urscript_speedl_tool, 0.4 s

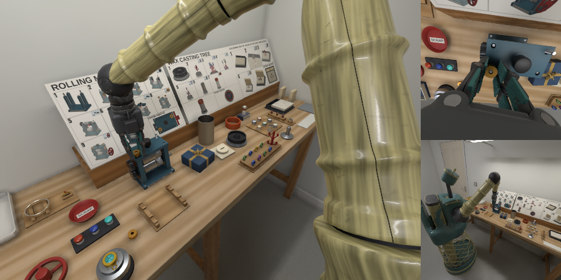R -246 401 507, -1 100 0, 82 0 57, 22. Base. Head -26 35. Camera 568, 0 58 81, 100 0 0

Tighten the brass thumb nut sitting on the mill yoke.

speedl(in_tool([0.000, 0.000, 0.000, 0.00, 0.00, 1.75]), a=5)
rq_move(226)
set_base([0.000, 0.000, 0.000])
set_head([0.00, 0.00])
